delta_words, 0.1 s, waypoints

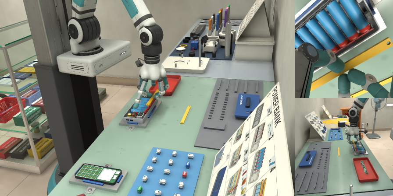R -11 515 1065, -2 100 0, 95 2 -32, 11, tips 0 -13 133, 107 -34 135, 8 11 133, -8 11 133, -107 -35 134. Base. Camera 1343, -3 44 90, 100 7 0

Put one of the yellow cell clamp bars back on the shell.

R left 36 down 5 away 14 tipaway 0 close 11t500504498i500500500m500497499r501497498l501500501 B500500500
